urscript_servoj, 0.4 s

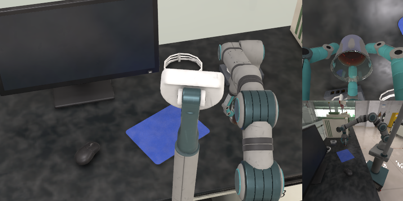R joints -33 35 8 73 0 65 -57, 604 298 911, 0 0 -100, 0 100 0, 63, tips 0 -43 178, 36 21 179, -33 19 178. Camera -666 -102 2312, 58 37 -73, 53 -85 0
servoj([-0.5754, 0.6089, 0.1314, 1.2763, 0.0017, 1.1258, -0.9964])
rq_move(169)
set_thumb([0.000, -0.043, 0.178])
set_index([0.036, 0.021, 0.179])
set_middle([-0.033, 0.019, 0.178])

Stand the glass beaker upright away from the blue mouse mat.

servoj([-0.5764, 0.6106, 0.1339, 1.2773, -0.0001, 1.1198, -0.9942])
rq_move(189)
set_thumb([0.000, -0.025, 0.172])
set_index([0.013, 0.007, 0.168])
set_middle([-0.011, 0.007, 0.167])
